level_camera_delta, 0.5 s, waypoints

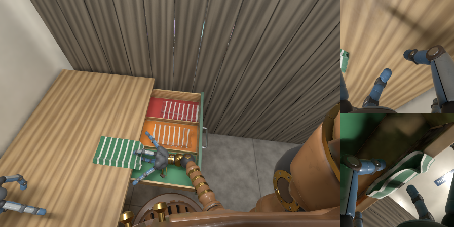R -180 937 318, -98 13 14, -13 -99 1, 70, tips 0 -45 179, 146 0 157, 0 45 179, -146 0 157. L -614 742 87, 2 99 14, -37 14 -92, 44, tips 0 32 179, 146 0 157, 0 -32 179, -146 0 157. Base. Head -15 57. Camera 1739, 0 84 54, 100 0 0

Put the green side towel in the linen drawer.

R490494500500500500501t500500501i499500500m500500501r500500500 L500500500500501500500t500500500i500500500m500500500r500500500 B500500500
